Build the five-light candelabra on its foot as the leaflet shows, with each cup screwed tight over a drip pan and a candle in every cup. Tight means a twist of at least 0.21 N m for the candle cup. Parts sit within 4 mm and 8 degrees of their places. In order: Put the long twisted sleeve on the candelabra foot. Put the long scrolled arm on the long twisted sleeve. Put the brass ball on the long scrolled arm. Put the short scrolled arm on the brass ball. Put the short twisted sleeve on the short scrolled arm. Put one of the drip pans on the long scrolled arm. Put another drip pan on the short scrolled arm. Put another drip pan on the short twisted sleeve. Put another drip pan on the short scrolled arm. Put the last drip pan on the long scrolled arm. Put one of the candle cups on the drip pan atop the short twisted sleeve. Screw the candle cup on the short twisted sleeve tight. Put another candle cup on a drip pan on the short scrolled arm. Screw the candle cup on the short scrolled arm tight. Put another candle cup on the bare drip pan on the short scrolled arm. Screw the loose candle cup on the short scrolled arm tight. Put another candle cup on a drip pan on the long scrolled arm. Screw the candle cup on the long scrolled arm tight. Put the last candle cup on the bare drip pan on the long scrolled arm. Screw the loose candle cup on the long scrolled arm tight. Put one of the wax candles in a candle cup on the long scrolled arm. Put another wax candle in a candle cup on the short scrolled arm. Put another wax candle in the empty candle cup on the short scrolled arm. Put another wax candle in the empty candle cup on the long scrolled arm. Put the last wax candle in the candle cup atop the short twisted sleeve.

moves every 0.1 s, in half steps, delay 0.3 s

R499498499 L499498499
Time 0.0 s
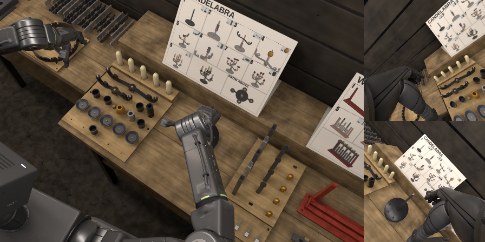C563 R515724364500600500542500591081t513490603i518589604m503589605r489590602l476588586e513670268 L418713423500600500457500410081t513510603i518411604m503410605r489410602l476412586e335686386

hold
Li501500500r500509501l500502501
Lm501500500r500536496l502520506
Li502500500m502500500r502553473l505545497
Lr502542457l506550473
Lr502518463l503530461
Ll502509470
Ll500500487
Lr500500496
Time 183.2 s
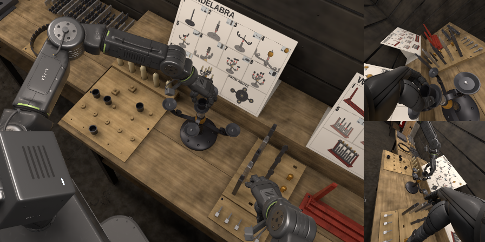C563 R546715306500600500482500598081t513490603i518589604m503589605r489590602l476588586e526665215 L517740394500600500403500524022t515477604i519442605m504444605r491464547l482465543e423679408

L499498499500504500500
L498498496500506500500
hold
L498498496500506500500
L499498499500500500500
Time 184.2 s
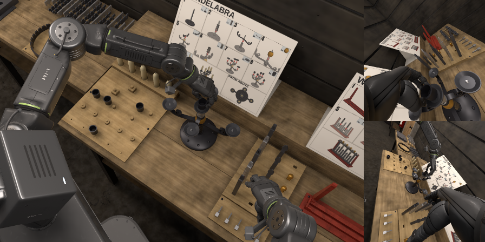C563 R547716306499600500482500598081t513490603i518589604m503589605r489590602l476588586e526665214 L518740395500600499404500526005t500464599i520444605m505449603r491464547l482465543e423680408

L491498492t514484494i499514496m499509496
Lt512492498i498511497m499505498
Lt511498500i498509497m500502499
Lt510501501i498507498m501499500
L491500495t509505503i499503499m501495501r500500501l500500501
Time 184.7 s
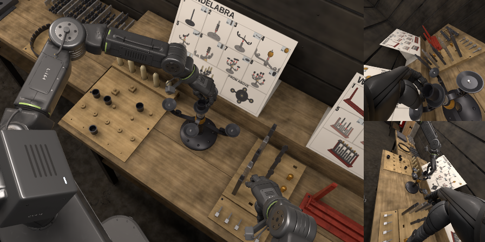C563 R547715306500600500482500598081t513490603i518589604m503589605r489590602l476588586e526665214 L518740395501600499404501527001t502462599i521444605m504452603r491464547l482465543e423680408

L490500496t508516504i500493500m500486502r500501504l501501503
L489500498t507525504i500486500m500483502r500502507l501502506
Lt507524503i500487500m500484501r500501504l500501503
L494496500t507516501m500490500
L497496503t504506500i500497500r500500502l500500501
L499490501l501501502
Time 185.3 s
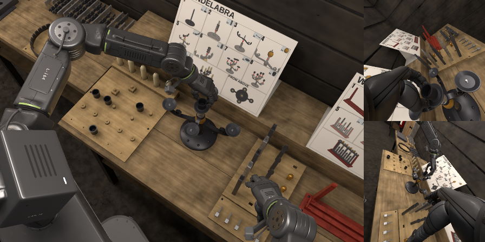C563 R546715306500600500482500598081t513490603i518589604m503589605r489590602l476588586e526665214 L517740395500600499404500527035t508483604i520434605m505437605r492466552l482467547e422680408

L496480499t500498500i500501500m500501500
L496470496m500501500r500500501l500500501
L496464496l500500501
L497472495
hold
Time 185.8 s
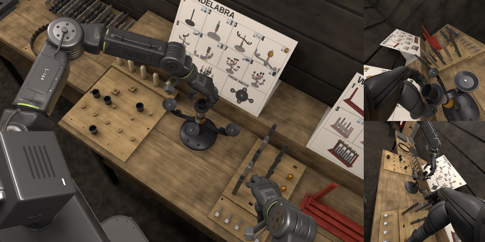C563 R547715306499600500482500598081t513490603i518589604m503589605r489590602l476588586e526665215 L517737395500600500404500527049t512492604i520429605m505430605r492466555l482467549e422679408

L499494499
hold
hold
L492486501500488500500
L485474505500474500500
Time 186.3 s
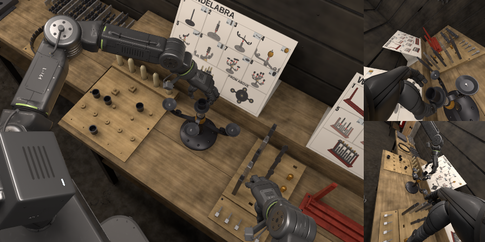C563 R547715306500600500482500598081t513490603i518589604m503589605r489590602l476588586e526665215 L517733394500600500404500527048t512491604i520430605m505430605r492466555l482467550e421678408

L469474510501462499500e472464499
L458486514500458500500e460464500
L450502517500454500500
L449514519500454500500i500501500
L450522520500454500500
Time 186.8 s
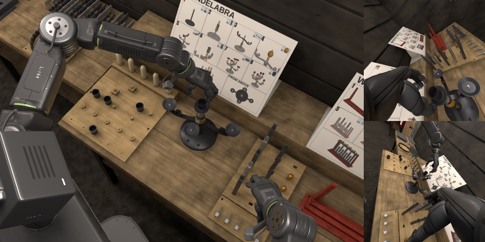C563 R547715306499600500482500598081t513490603i518589604m503589605r489590602l476588586e526665215 L514730396500600500401500511048t512491604i520430605m505430605r492466555l482467550e416673408

L453526520500454500500
L454528518500454500500
L456530517500452500500
L457530515500454500500
L457532515500454500500e486524506
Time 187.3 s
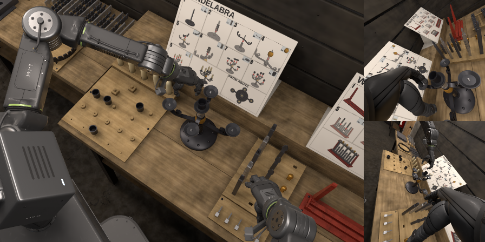C563 R547715306499600500482500598081t513490603i518589604m503589605r489590602l476588586e526665215 L503734400500600500403500476048t512491604i520431605m505430605r492466555l482467550e408671409

L457532515501454501500e485528508
L457534515501452501500t500499500e488528508
L457534515500454500500m500501500e493522505
L457534515500454500500e497516503
L457536515500454500500e504514501
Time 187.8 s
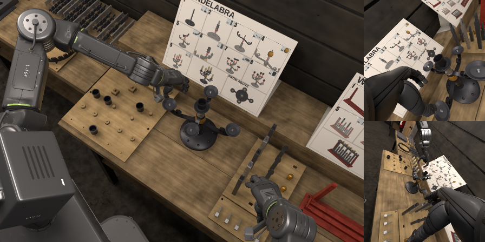C563 R547715306500600500482500598081t513490603i518589604m503589605r489590602l476588586e526665215 L494741404501600500417501444048t512491604i520431605m505430605r492466555l482467550e404676410

L458536514501454501500i500501500
L458536514501454501500
L460538515501454501500
L456544517500460500500
L447554520500466500500
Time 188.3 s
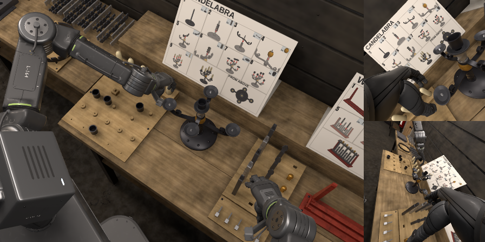C563 R546715306500600500482500598081t513490603i518589604m503589605r489590602l476588586e526665215 L485749407501600500442501419047t512490604i520431605m505431605r492466555l482467550e403680411

L435570525
L425584530500490500500e459536501
L421596532e446546500
Re502498504 L422602530e445560496
L439594523e454562494
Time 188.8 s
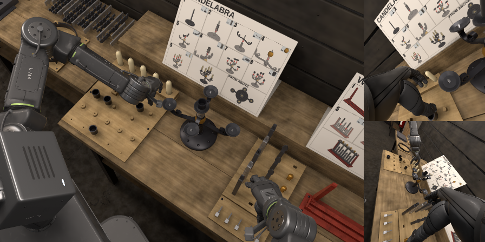C563 R547715306500600500482500598081t513490603i518589604m503589605r489590602l476588586e526665215 L472763413500600500465501406046t512490604i520432605m505431605r492466555l482467550e398687411

L456578517
L475548507
hold
hold
hold
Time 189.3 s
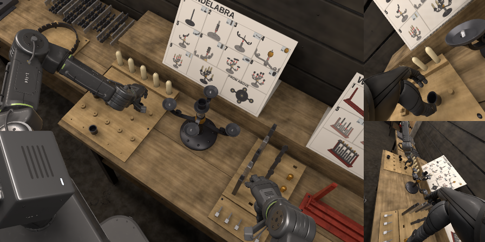C563 R546715306500600500482500598081t513490603i518589604m503589605r489590602l476588586e526664215 L460782418500600500465500406046t512490604i520432605m505431605r492466555l482467550e390697411

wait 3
L500498500
hold
L500498500
hold
hold
L500510500
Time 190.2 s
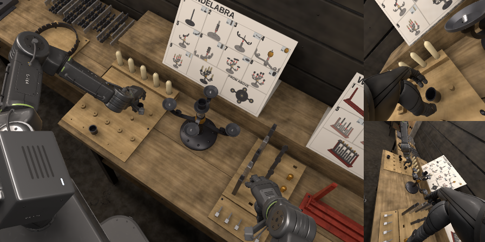C563 R546715306500600500482500598081t513490603i518589604m503589605r489590602l476588586e526664215 L460783418500600500465500406046t512490604i520432605m505431605r492466555l482467550e390698411

L501520499
L500526500499498501500
L499526499t500497500i500503500m500503500
L499518499501500501500t500495500i500505500m500505500
Lt500493500i500507500m500507500
L499500499500502500500t500489500i500511500m500511500
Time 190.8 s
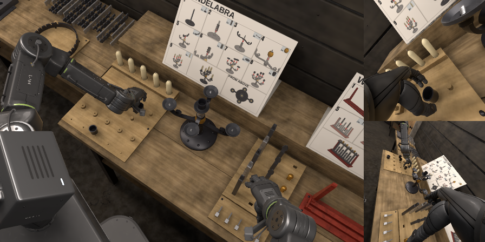C563 R547715306500600500482500598081t513490603i518589604m503589605r489590602l476588586e526664215 L461787418500600500466500406045t512489604i520432605m505432605r492466555l482467550e392699411

L497498500500502500500t500489500i500506500m500511500
Lt500496500i500506500m500505500
L499498499500502500500t500497499i499503499m500501499
Lt501488496i499507498m500505497r500500498l500500498
Lt502478493i498511497m500509496
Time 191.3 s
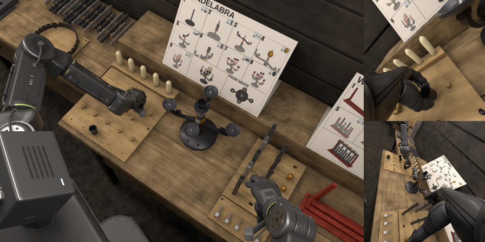C563 R546715306500600500482500598081t513490603i518589604m503589605r489590602l476588586e526664215 L460788418500600500465500406025t513481605i520443606m505443606r492466555l482467550e392700411

Lt503476492i498512496m500510496r500500498l501500498
Li498513496m499511496r500500498l501499498
Lr500500498
Lr500500498l500500498
L499492499t502477492r500500498l500500498
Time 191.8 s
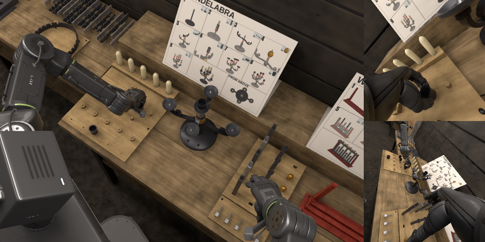C563 R546715306500600500482500598081t513490603i518589604m503589605r489590602l476588586e526664215 L460788418499600500464500407023t513479604i520444605m505444605r492466553l483467548e392700411

L499484499
L499466499r500500498l500500498
L499448499
L503428497500494500500r500499498l500499498
L511410497501486499500
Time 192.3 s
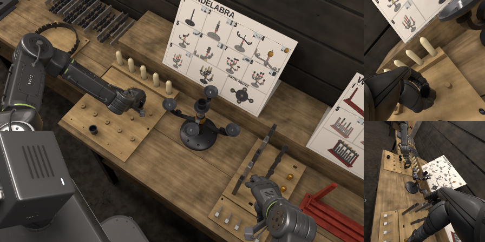C563 R547715306500600500482500598081t513490603i518589604m503589605r489590602l476588586e526664215 L461785418500600500464500407022t513479604i520444605m504444605r492466550l482467545e391699411

L529396494500480500500
L549390493500476500500e543464509
L573396490500476500500t501478492r500499499l500499500e576446508
L589404488500474500500e609426503
L601414488500474500500e631408491
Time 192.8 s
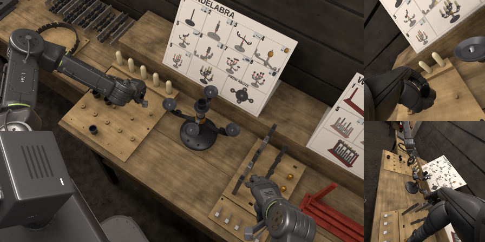C563 R546715306500600500482500598081t513490603i518589604m503589605r489590602l476588586e526664215 L466764417500600500476500403022t513479604i520444605m504444605r492465548l482466543e390693411

L608422489501474501500e638410478
L614432489503474500500e642422463
L618442487503474500500e644434449
L621452484501474499500e645440433
L624458484501474499500e645450418
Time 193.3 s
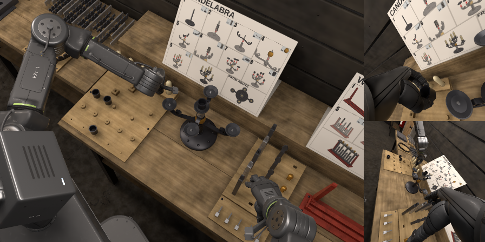C563 R547715306500600500482500598081t513490603i518589604m503589605r489590602l476588586e526665215 L490747415500600501495501400022t512478604i520444605m504444605r492464547l482465543e417676408

L627466484501474499500e643470405
L625472485501476499500e630504407
L607486485
L582500489500492497500
L545506494
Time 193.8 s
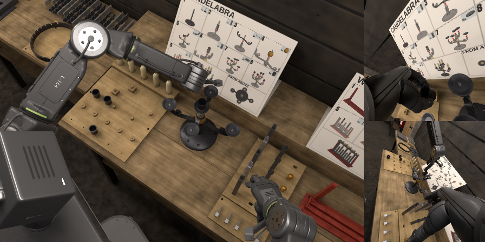C563 R547715306500600500482500598081t513490603i518589604m503589605r489590602l476588586e526664215 L515740412499600501514501401022t512478604i520444605m504444605r492464547l482465543e448667391

hold
hold
hold
hold
L497500500
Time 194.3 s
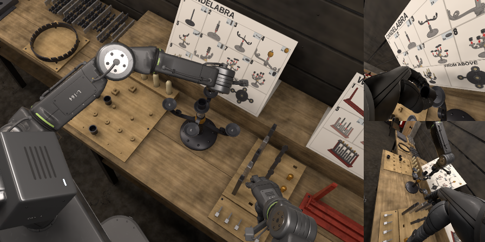C563 R547715306500600500482500598081t513490603i518589604m503589605r489590602l476588586e526665215 L526740411500600500517500401022t512478604i520444605m504444605r492464547l482465543e457673384

hold
L496502502
L497506503
L497510503501500501500
L497512503
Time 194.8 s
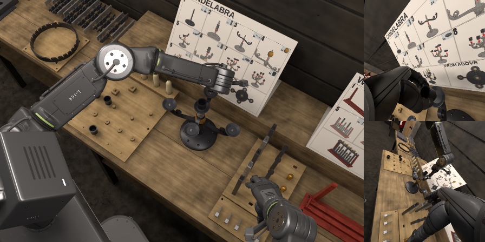C563 R547715306499600500482499598081t513490603i518589604m503589605r489590602l476588586e526665214 L526741411500600501517501401022t512478604i520444605m504444605r492464547l482465543e457673384

L496512502
L496512502
L496512502
L496508502
hold
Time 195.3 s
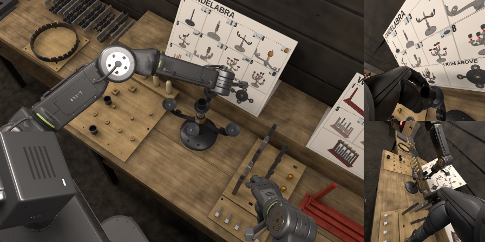C563 R547715306499600500482499598081t513490603i518589604m503589605r489590602l476588586e526665214 L526744411499600501517501401022t512478604i520444605m504444605r492464547l482465543e458675384

L496494499
hold
hold
hold
hold
hold
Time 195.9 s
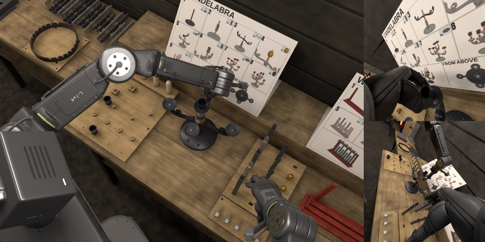C563 R547715306499600500482500598081t513490603i518589604m503589605r489590602l476588586e526665214 L526744412499600501517501401022t512478604i520444605m504444605r492464547l482465543e458675384

L496496499500546500500t503472489i498517494m500514494
L494496500500594500500t503471488m500515493
L493498499499626501500e404496584
L493498499497636500500t503470488
L494498500497638500500
L493498499499636499500t504471489
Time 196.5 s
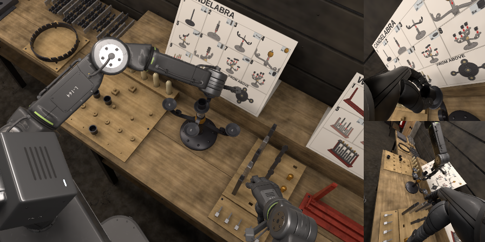C563 R547715306499600501482499598081t513490603i518589604m503589605r489590602l476588586e526665214 L526744412499600502474501403021t512478604i521444605m504444605r492464547l482465543e449672392

L493496499499630499500
L493496499499622499500
L494496500499618499500t503473490m501515494
L496496502499618499500e505572507
L496496502499622499500t502474490
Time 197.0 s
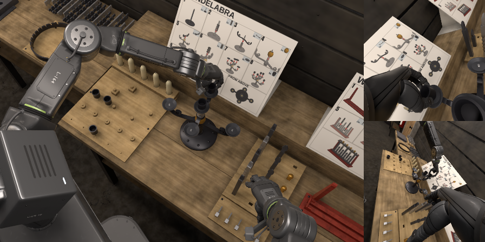C563 R547715306499600500482500598081t513490603i518589604m503589605r489590602l476588586e526664214 L526744412498600501405498470021t512477604i521444605m504443605r492464547l482465543e432679404

L496498502499628499500
L496498502497616497500t501484495i497510497m499509497
L496500499494574495500t500497500i499502500m500502500
L496502499494514498500t499501500i500499500m500499500e519508488
L496502499497448500500t499501500m500498500
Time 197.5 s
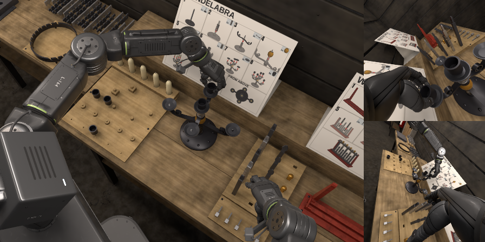C563 R547715306500600501483499598081t513490603i518589604m503589605r489590602l476588586e526665214 L526744412498600502417497556022t513478604i521443605m506443605r492464547l482465543e439693402

L494500500500402500500t499501500i500498500m500498500
L494500498500382497500t500502500i500498500m500498500e432434531
L496498496498380496500t500506500i499494500m500494500r500500501l500501502
L497498495498382496500t500505500r500503503l500502503
L498498496498386496500i499498500m500498500r500502505l500502505e515438484
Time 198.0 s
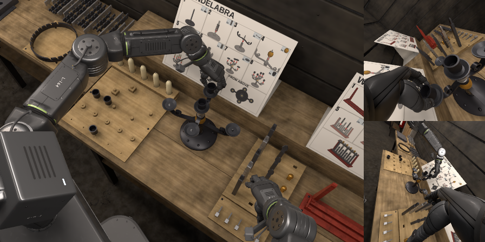C563 R546715306500600500482500598081t513490603i518589604m503589605r489590602l476588586e526665214 L526744413498600501403498525028t513481605i522440606m506440605r492464547l482465543e433689405

L498498496500382497500t500501500r500501503l500500503e530472481
L499496499501374499500r500500502l500500502
L500496500503366497500r500500502l501500501
L499496501504364498500t500499500i499502500m500501500r500500504l501501502e590494444
L500498500503362500500t500494500i499506500m500505500e603502429
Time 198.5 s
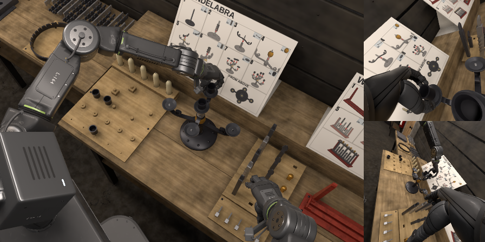C563 R547715306500600500482500598081t513490603i518589604m503589605r489590602l476588586e526665215 L525745412499600498426499432037t513485605i520436606m506436605r492466552l482467548e435676402

L499496499503362503500i500506500m500505500e612510413
L498496496501392501500t500495500i500506500m500505500l500500501
Lt501498500i500501500m500501500
L497500497501506501500t501490498i499504499m500504499r500500499l500500499e504494493
L494500500501568501500t502479494i499510497m499510496r500500497l500500498e461474529
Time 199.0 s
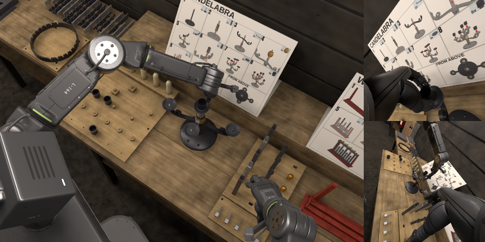C563 R547715306500600500482500598081t513490603i518589604m503589605r489590602l476588586e526664215 L526744412501600500507500400027t512482605i520443606m506442605r492466556l482467550e454676388

L493500499500610500500t503469487i498516494m499515493
L494498498500630500500m499513494r500500497l501500498e407496572
L496498499500636500500t502469487i498516495m500515495l501499498
L494498500500638500500i498517494m500515494r500500498
L494498500499634499500t501471488r500500498l500500498e430528545
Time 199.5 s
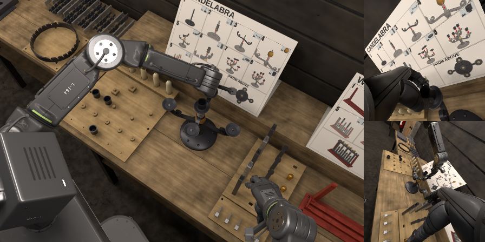C563 R547715306499600501482499598081t513490603i518589604m503589605r489590602l476588586e526665214 L526745412500600500463500407022t514478604i520444605m505443604r492466553l482467548e446673395

L497498500500628497500t500473489i498516495m500514494r500500498l500500498
L497498500500620497500t499477492i498514496m500513496r500500498
L497498503500618497500t499479493i498513497m500512496r500500498l500499498
L497498503500620497500t500480493i498511497m500511496r500499498e517580499
L497498503499626499500t499482494i498510497m500509497
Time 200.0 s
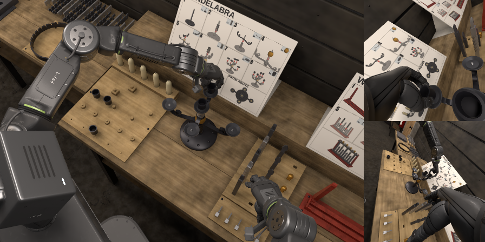C563 R547715306500600500482500598081t513490603i518589604m503589605r489590602l476588586e526665215 L526744412499600500402499480022t513478604i520444605m505443605r492466550l482467545e431680405

L497500503497628497500t499486496i499507498m500507498
L497500500496592496500t499495499i500503499m500503499
L496500499496542496500t499500500i500501500m500499500r500501501
L497500500499472499500t498501500i500499500e471490514
L496500502500416500500t498501500i499498500m500498500
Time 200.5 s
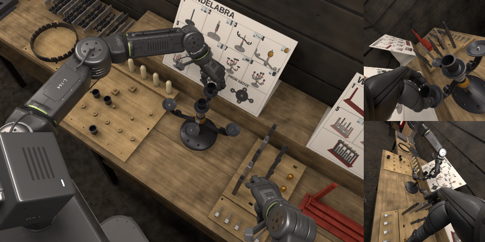C563 R547715306500600500482499598081t513490603i518589604m503589605r489590602l476588586e526665215 L526744412499600501422499563023t515479604i521443606m505443605r492466548l482466543e442694400

L493498499501386499500t499501500i499498500m500497500
L494496495498380496500t500504500i499496500m500495500r500500501l500500501e447422520
L495496493498382496500t500505500i500494500m500495500r500500502l500500502e483410498
L497498495498386496500i500496499m500497500r499499504l500501502e508424485
L498498496500384497500r499500504l500501505e526454480
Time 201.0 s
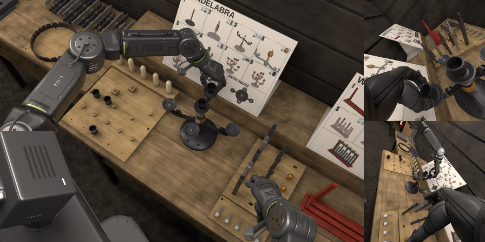C563 R546715306500600500482500598081t513490603i518589604m503589605r489590602l476588586e526665214 L526745413498600501401498514030t513482605i520439606m505439605r492467549l482466544e432686405

L501498499500378497500t499500500i500501500r500501503
L501496501501368499500r500500502
L501496501503364497500
L500496500503362500500t500495500i500504500m500504500r500499502l500500501e595506438
L499498499503362500500t500494500i500506500m500505500e605514424
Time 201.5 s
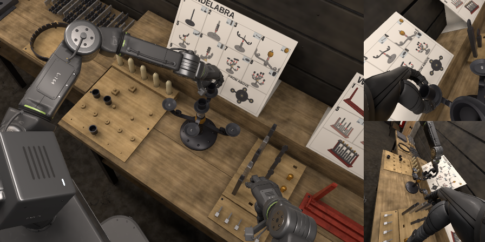C563 R547715306500600500482500598081t513490603i518589604m503589605r489590602l476588586e526665215 L526745412500600498428499431037t512485605i520436605m505436605r492467554l482467549e437675401

L497498497501376501500i500506500m500505500r500500501e600516418
L497498495501418501500t501498500i500501500m500501500
L497498495501460501500t502489498i499503499m500504499r500500499l501500499
Lt503479493i499509497m500508496r500500497l501500498
Lt503469487i498516495m499516493
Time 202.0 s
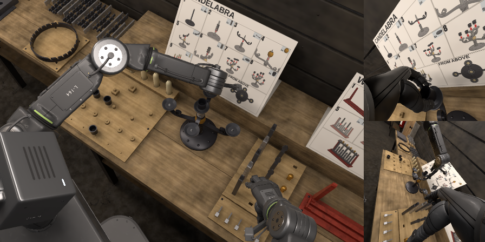C563 R547715306499600500482499598081t513490603i518589604m503589605r489590602l476588586e526665215 L526745412501600500515500401027t512481605i520442606m505441605r492466556l482467550e455677387

L494498500t503471488r500500498l500500498
L494498500499514501500t503471488r500500498l500500498
L496498502499554501500i498515495r500500498
L494498500500598500500r500500498l500500498e434472554
L494498500500624500500t502472489i498514496m500514495r500500498e411486571
